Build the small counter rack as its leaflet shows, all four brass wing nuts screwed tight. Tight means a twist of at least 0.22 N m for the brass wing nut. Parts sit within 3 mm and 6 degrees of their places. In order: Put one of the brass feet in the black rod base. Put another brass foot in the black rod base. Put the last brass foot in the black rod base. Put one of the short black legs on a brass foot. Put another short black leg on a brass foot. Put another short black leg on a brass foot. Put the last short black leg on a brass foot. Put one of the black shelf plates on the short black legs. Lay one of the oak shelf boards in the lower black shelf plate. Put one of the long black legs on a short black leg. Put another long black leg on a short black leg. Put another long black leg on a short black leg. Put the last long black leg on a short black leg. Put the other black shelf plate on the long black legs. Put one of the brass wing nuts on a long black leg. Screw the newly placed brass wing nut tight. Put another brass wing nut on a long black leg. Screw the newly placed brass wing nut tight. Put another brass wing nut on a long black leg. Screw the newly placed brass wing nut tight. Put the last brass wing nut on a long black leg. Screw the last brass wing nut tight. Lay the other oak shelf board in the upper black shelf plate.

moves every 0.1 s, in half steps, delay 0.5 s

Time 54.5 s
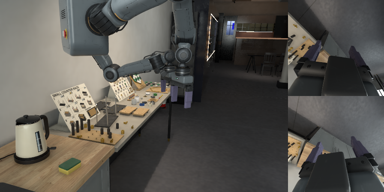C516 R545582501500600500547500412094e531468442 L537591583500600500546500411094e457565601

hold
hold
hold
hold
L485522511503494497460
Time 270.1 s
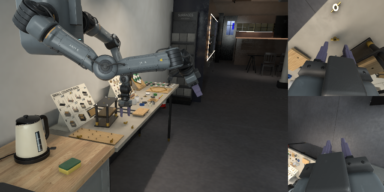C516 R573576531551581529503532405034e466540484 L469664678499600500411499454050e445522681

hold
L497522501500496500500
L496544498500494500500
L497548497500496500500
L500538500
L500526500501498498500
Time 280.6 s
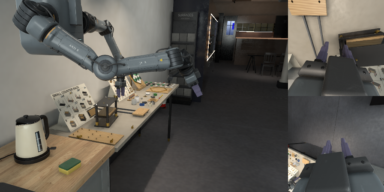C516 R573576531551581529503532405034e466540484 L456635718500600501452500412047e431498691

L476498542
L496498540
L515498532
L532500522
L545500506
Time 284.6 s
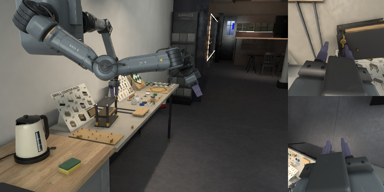C516 R573576531551581529503532405034e466540484 L443635719500600500452500412048e429495691

L501500498500500500460
L500500500500500500460
L500500500500500500460
hold
L500500500500500500460
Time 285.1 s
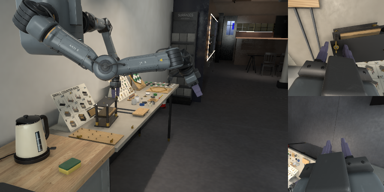C516 R573576531551581529503532405034e466540484 L446635714500600500452500412048e429494691

L499500502500500500469
hold
hold
hold
hold
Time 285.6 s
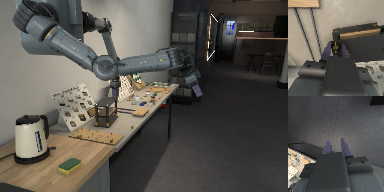C516 R573576531551581529503532405034e466540484 L446635713500600500452500412024e429494691

L499500502500546500500
L499500502500590500500
L502500501500606500500
L502500501500606500500
L502500501500608500500
L502500501500608500500
L502500501500608500500
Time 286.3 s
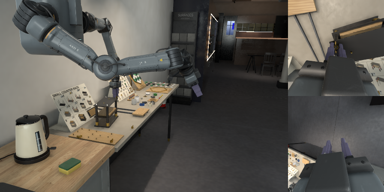C516 R573576531551581529503532405034e466540484 L446635713500600500432500426015e429494691

L500500500500606500500
L500500500500592500500
L500500500501578498500
L500500500500572500500
L500500500500572500500
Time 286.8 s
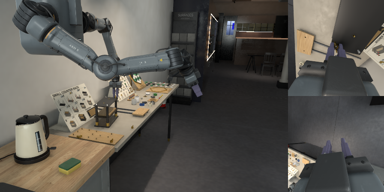C516 R573576531551581529503532405034e466540484 L447635714500600500402500518015e430494691

L500500500500572500500
L500500500500572500500
L500500500500572500500
L499500502500568500500
L499500502500552500500
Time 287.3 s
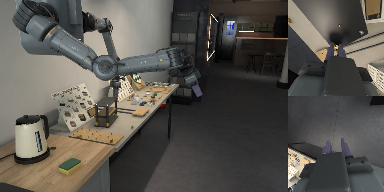C516 R573576531551581529503532405034e466540484 L447635713500600500445500584015e430494691

L500500500500490500500
hold
hold
hold
hold
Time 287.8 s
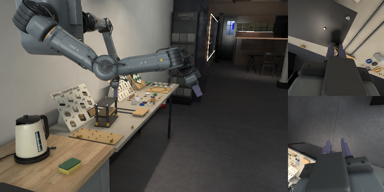C516 R573576531551581529503532405034e466540484 L447635713500600500505500600015e430494691

L500500500500498500521
hold
hold
hold
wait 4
L505476493500500500514
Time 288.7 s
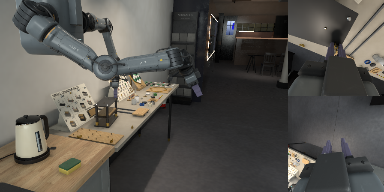C516 R573576531551581529503532405034e466540484 L447635713500600500497500600015e430494691

L512454481
L531462457500504500500
L548486427500510500500
L555498412500510500500
L554502414500510500500
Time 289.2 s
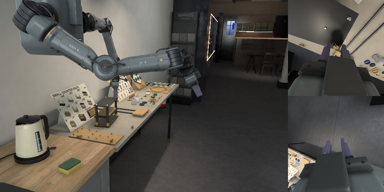C516 R573576531551581529503532405034e466540484 L447634713500600500496500600043e430494691

L556506415500510500500
L556510415499510502500
L554522419499510502500
L552538424500510500500
L547556431500512500500
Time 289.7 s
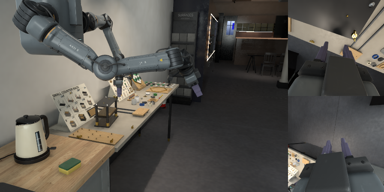C516 R573576531551581529503532405034e466540484 L457628697500600500502500600050e430487691

L542568437500512500500
L534580445500510500500
L529586453500510500500
L526586459501510498500
L525580463501508498500
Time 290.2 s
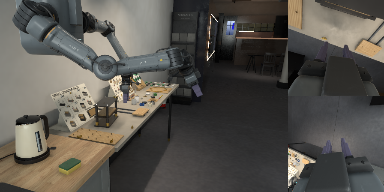C516 R573576531551581529503532405034e466540484 L474636673500600500514500599050e436504689

L519564471500506500500e526556463
L514544482500506500500
L510524491
L502512494
hold
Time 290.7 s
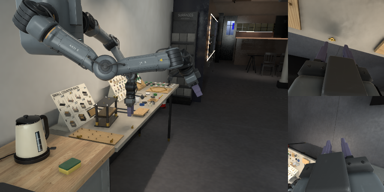C516 R573576531551581529503532405034e466540484 L481657661500600500522500598050e442524682

hold
L500500500
hold
L500504500
L501522498
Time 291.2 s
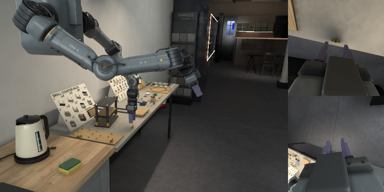C516 R573576531551581529503532405034e466540484 L484666657500600500525500597050e447533675

L501542498
L499546497
L500540500
L500528500
L501516498
L502506501
hold
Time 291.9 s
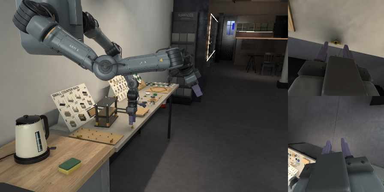C516 R573576531551581529503532405034e466540484 L484672657500600500525500597050e448539671

L500500500
L500500500500502500460
L500500500500502500460
L500500500500500500460
hold
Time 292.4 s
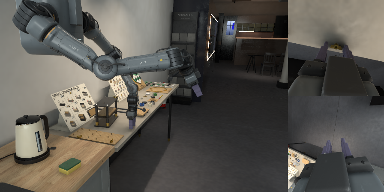C516 R573576531551581529503532405034e466540484 L484677657500600500525500597050e448543668

hold
L500500500500500500461
hold
hold
hold
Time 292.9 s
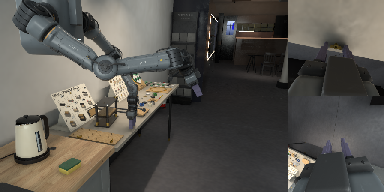C516 R573576531551581529503532405034e466540484 L484678657500600500526500597046e449543668

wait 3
L497474501
L493446506500498500500
L490438513500484500500
L485444515500470500500
L481448518500464500500
L480446522500464500500
L477448523500464500500
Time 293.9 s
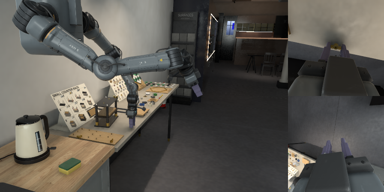C516 R573576530551581529503532405034e466540484 L484674657500600500526500597035e448541670

L476448525500462500500
L477448523499462502500
L477448523499464502500
L477448523500464500500
L476448525500464500500
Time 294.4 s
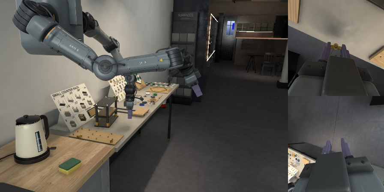C516 R573576531551581529503532405034e466540484 L479658662501600501497499600035e442527680

L476452527498464499500
L475456528498462499500
L470462531500462500500
L470466531500464500500
L467472532499464502500
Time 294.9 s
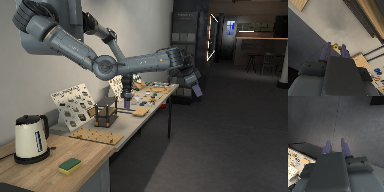C516 R573576531551581529503532405034e466540484 L473643668500600501462499593035e437512687

L465476535499464502500
L464482539500464500500
L461486540500462500500
L460490544500462500500
L460494544500464500500
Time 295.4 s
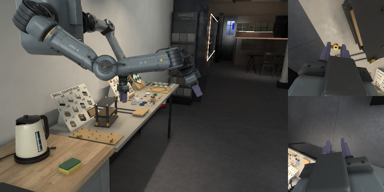C516 R573576531551581529503532405034e466540484 L465632677500600500432500573035e433497690

L457496545500464500500
L457496545500464500500
L457496545500464500500
L457498545500462500500
L456498542500462500500
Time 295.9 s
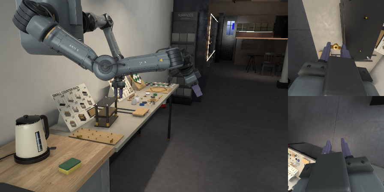C516 R573576531551581529503532405034e466540484 L454628688500600500411500545035e431487690

L457496545500464500500
L456496547502464501500
L454496546502464501500
L455496544500464500500
L456498542500464500500
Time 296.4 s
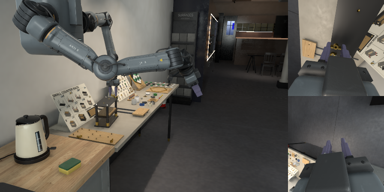C516 R573576531551581529503532405034e466540484 L442627700500600500401500511035e430484690

L465506535500470500500
L476514525500480500500
L488516512500490500500
L497512503
L500506500
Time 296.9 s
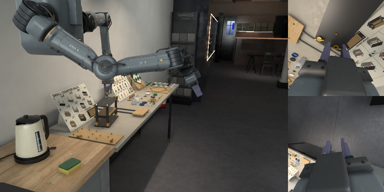C516 R573576531551581529503532405034e466540484 L430626712499600500403499476035e429483690

hold
hold
hold
hold
L502504501502498501500
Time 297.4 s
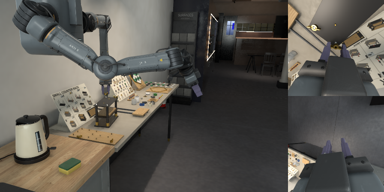C516 R573576531551581529503532405034e466540484 L426630716499600500407499463035e429488691

L501508503
L502510501
L500508500
L500508500
L500510500
L500510500
L500510500
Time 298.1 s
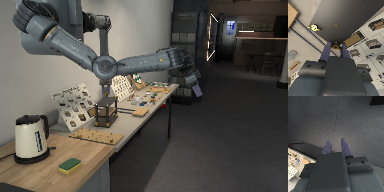C516 R573576531551581529503532405034e466540484 L426630717499600501407499463035e429489691

L500510500
L500500500
hold
hold
hold
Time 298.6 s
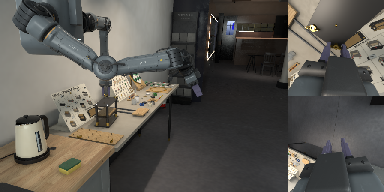C516 R573576531551581529503532405034e466540484 L426633717499600501407499463035e429491691

hold
hold
L503500499500500500514
L503500499500500500513
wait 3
L501500492
L507502479
L507504468498500499500
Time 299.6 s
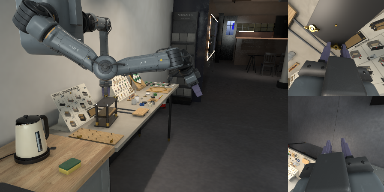C516 R573576531551581529503532405034e466540484 L426634717499600501407499463035e429492691

L501504461
L483504464
L463504474
L454504491
L457502508
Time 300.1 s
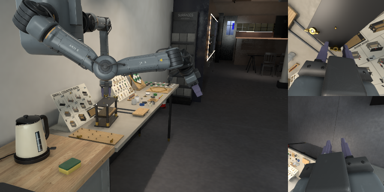C516 R573576531551581529503532405034e466540484 L427634715499600500407499463048e429491691

L464500524
L471500538
L480500546
L486498553502500501500
L507498544
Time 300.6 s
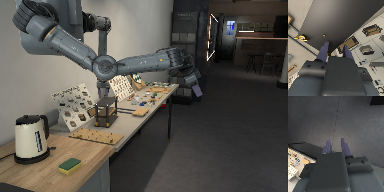C516 R573576531551581529503532405034e466540484 L421635707499600500407499463048e429491691

L523500532
L532500516
L539500499
L542500479
L536500461
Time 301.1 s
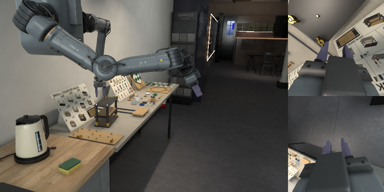C516 R573576531551581529503532405034e466540484 L414635718500600500407500463048e428495691

L524500449
L511500444
L490500457
L477500468
L467500486
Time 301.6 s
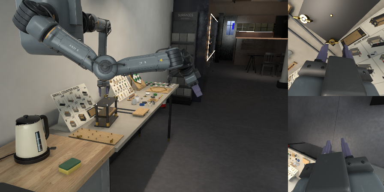C516 R573576531551581529503532405034e466540484 L421635719499600500407499463047e429494691

L461500505
L461500525
L466500540
L480500548
L492500553
